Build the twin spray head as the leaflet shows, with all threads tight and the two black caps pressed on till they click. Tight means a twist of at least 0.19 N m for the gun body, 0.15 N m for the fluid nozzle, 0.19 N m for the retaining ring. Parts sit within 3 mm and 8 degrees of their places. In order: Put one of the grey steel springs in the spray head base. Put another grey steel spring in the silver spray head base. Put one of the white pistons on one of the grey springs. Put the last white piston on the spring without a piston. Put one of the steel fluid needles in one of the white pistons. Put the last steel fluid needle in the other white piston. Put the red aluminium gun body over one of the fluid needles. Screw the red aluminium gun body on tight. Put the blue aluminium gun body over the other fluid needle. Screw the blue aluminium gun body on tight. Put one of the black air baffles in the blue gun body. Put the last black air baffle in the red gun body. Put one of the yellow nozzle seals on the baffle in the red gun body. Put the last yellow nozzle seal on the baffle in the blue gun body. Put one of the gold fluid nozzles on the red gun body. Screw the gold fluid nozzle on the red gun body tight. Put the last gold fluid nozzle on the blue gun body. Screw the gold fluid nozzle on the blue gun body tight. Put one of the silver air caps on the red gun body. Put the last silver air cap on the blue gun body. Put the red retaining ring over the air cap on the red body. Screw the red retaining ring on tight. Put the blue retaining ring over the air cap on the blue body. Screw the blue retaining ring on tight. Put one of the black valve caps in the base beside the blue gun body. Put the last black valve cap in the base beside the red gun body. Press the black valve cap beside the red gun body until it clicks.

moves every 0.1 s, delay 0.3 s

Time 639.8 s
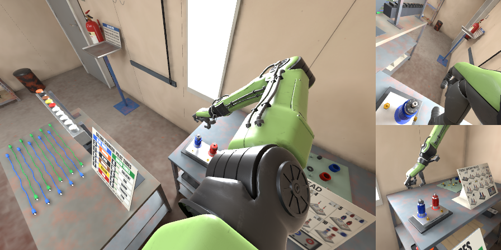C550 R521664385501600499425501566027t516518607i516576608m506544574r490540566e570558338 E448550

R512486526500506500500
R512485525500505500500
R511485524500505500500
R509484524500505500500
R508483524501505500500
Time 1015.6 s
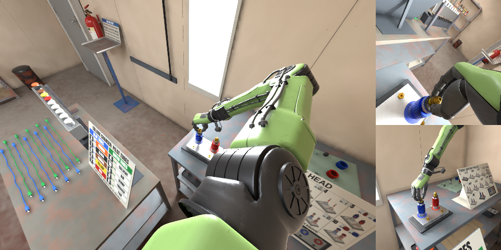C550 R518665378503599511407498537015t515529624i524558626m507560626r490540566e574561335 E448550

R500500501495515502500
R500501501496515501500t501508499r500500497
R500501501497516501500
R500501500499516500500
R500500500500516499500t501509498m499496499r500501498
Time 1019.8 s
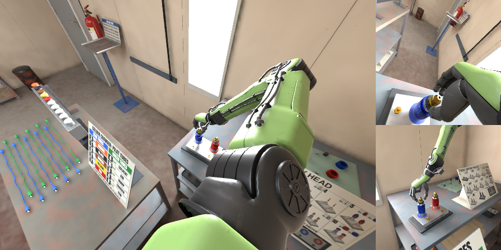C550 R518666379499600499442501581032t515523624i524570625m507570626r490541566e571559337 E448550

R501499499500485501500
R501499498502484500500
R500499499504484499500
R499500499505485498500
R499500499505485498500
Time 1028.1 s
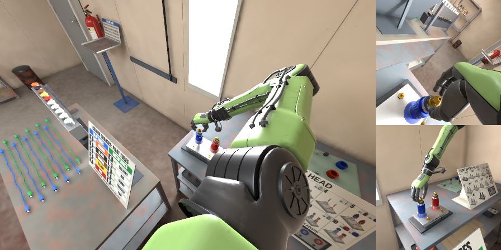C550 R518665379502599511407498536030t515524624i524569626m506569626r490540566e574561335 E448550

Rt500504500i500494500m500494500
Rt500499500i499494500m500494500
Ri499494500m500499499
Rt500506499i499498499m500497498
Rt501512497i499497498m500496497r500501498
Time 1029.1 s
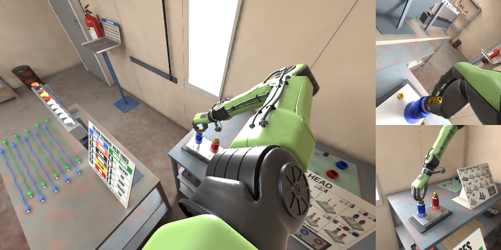C550 R518665379502599511407498538013t515530624i524558626m506559626r490541564e574561335 E448550

R500500501496516501500
R500501500497515500500m500496499r500501498
R500501500499515500500
R500501499500515500500
R501500499500516500500t502510498r500501498
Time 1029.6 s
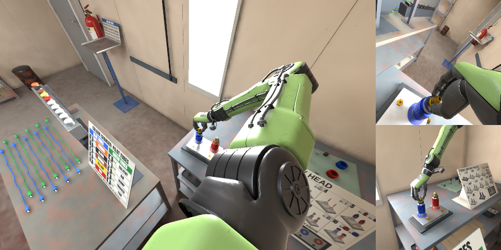C550 R518665379501600501421500561013t514530624i524558625m506559625r490540559e573560336 E448550

R501500499499516501500t502511497i499496498m500495498
R501500500498515503500i499495498m500494497
R501499500498515501500r500501499
R500499500498515497500
R499500500499515495500i499494498
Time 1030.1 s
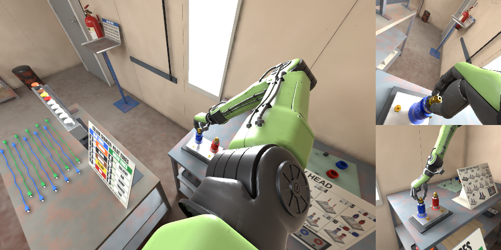C550 R518666379500600499440501580013t514531624i524558625m506560626r490542557e572559337 E448550

R498500500501516497500
R499500500501516501500
R501500500500515506500
R502500500499515508500
R502500500498516509500
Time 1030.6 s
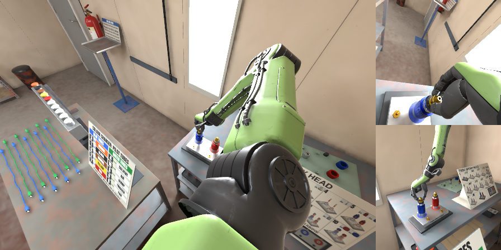C550 R518666379502600497462504592013t515531624i524558625m506559625r490543556e560552344 E448550

R501500500499512507500
Rt503509498i499496499m499495499
R500499499500501501500t501504499i499498499m500497499
Rt499500500i500499500m501500500
Rt500499500i500501500m500502500
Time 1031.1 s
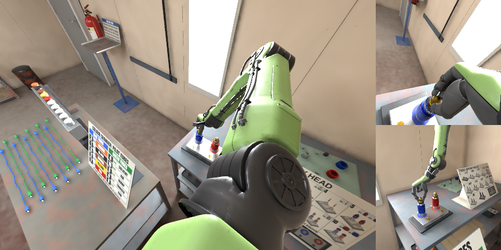C550 R518666379489599497490502599013t515531624i524558625m506559625r490543556e558552345 E448550

Rt500498500i500503500m500503500
Rt500496500i500504500m500504500
R499500500t500493500i500510500m500509500r500499502
Rt500495500r500499505
Rr500499505
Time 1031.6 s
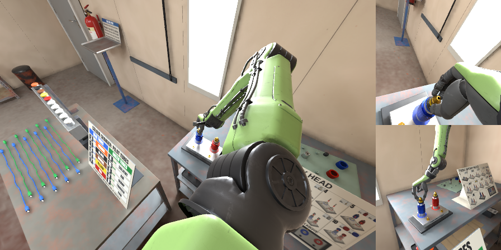C550 R518665379488599497491502600017t514529624i524560626m506561626r490543556e558552344 E448550

Rt501500500r500499506
Rr500499505
R500500499500497498500r500499504
R499500499501491495500
R498500500502487492500
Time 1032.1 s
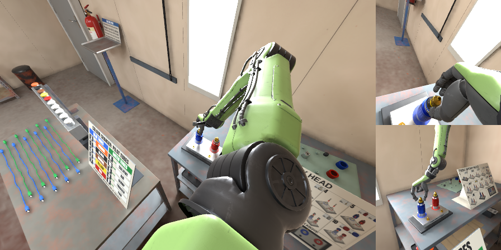C550 R518665379488599497491502600032t514523624i524570626m506570626r490541562e558552345 E448550

R498500500502485491500
R498500500501484493500
R499500500499484496500
R501499500499485500500
R502499499500485504500
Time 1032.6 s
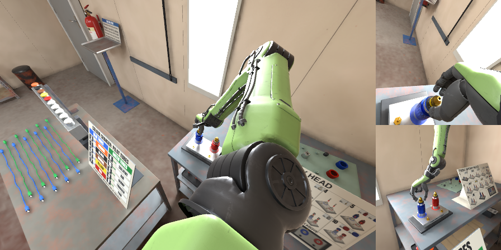C550 R518665379498600498475502597032t515523624i524570626m506570626r490540566e556551345 E448550

R501500499502485505500
R500501499502484502500
R499501499502484498500
R498501499501484498500
R498501500501485499500
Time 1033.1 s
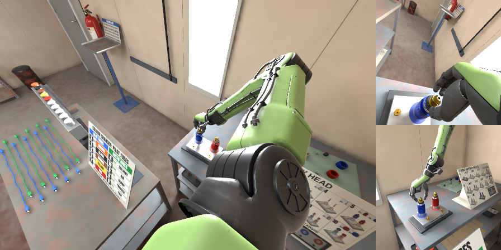C550 R518665379499600498450501586032t515523624i524570626m506570626r490540566e570557338 E448550

R500500500500485500500
R501499500501485500500
R500499499502485500500
R499499499504485499500
R499499499505485498500
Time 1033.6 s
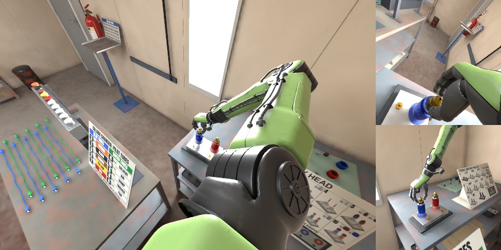C550 R518666379501600500427501569032t515523624i524570626m506570626r490540566e573560336 E448550

R500499499505485498500
R500500498505484498500
R500500498505488499500
R500500499503494499500
R500499500
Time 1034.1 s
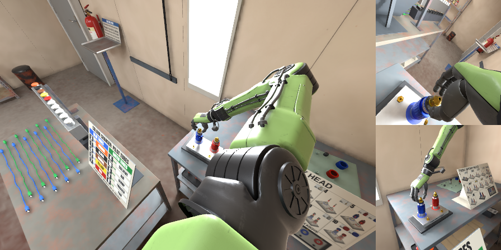C550 R518665379502600507411499546032t515523624i524570626m506570626r490540566e574561335 E448550

hold
hold
Rt500505500i499494500m500494500
hold
Rt500505500i500494500m500494500
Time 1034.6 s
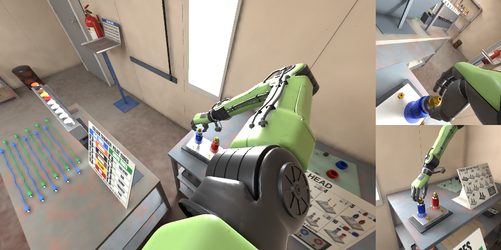C550 R518665379503599511407498536032t515523624i524570626m506570626r490540566e574561335 E448550

Rt500504500i500494500m500494500
Rt500504500i500494500m500494500
Rt500499500i500494500m500494500
Rt500499500i500494500m500494500
Rt500505499i500498499m500498499
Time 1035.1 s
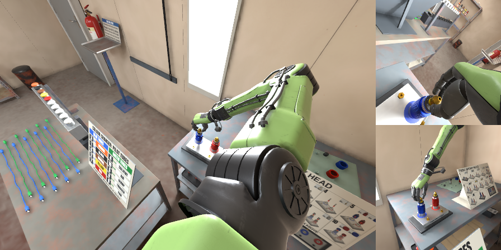C550 R518665379503599511407498536019t515529624i524562626m506563626r490540566e574561335 E448550

Rt501511497i499497498m500497497r500500498
Rt501514497i499497498m499496497r500500497
Rt501512497
Ri499495499m500494498r500500497
R499500500498503501500i499494498r500500497
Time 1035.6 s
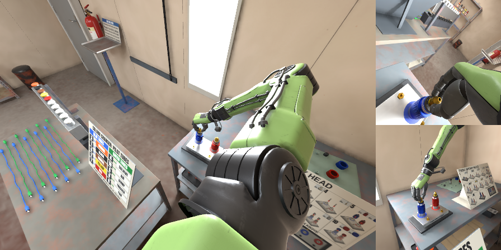C550 R518665378503599511407498536014t515529624i524558626m507559626r490541565e574561335 E448550

R499500501496509501500
R499500501495514502500i499495498r500500497
R500500501495516502500
R500500501495516502500
R500500501495515501500r500501498
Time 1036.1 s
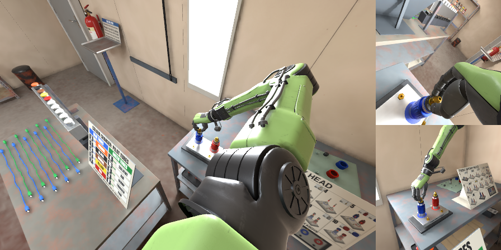C550 R518665379502600508409499541013t515530624i524558625m507559626r490541560e574561335 E448550

R500501500497515501500
R500501500499515500500
R500500499500516500500t502511497m499495498r500501499
R500500500500516500500
R500500500499516502500
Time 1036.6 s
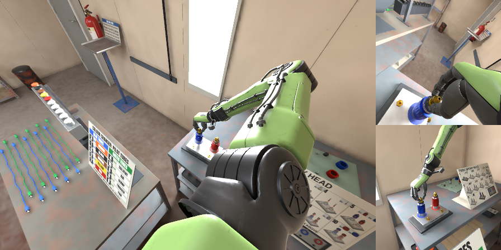C550 R518665379501600500422501563013t515530624i524558625m507559625r490541557e573560336 E448550

R500500500498515503500
R501499500498515501500
R500499500498515496500
R499500499499515495500
R498500499501515498500
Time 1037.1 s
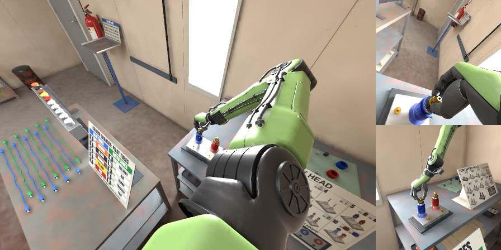C550 R518665379498600498445500584013t515530624i524558625m506559625r490542556e572559337 E448550

R499500499501516502500
R501500499500516506500
R501500500499515508500
R501500500498515509500
R501500500498512507500
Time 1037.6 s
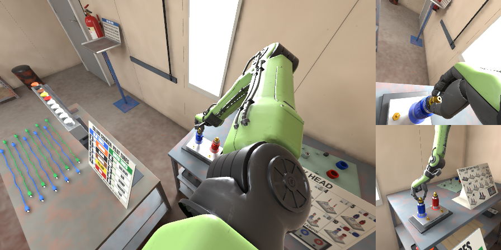C550 R518665379500600498470502595013t515531624i524558625m506559626r490542556e558552344 E448550

hold
Rt501505499i499497499m500497499
R499500500500500500500t499500500i500499500m500500501
Rt500499500i500502500m500502500
Rt500498500i500503500m500503500
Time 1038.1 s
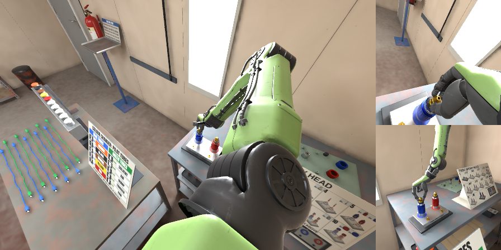C550 R518665379487599497491502600013t515531624i524558625m506559625r490542556e558552345 E448550

Rt500497500i500504500m500504500
Rt500493500i500510500m500510500r500499502
Rt500495500i500509500r500499505
Rr500499505
Rm500501500r500499506
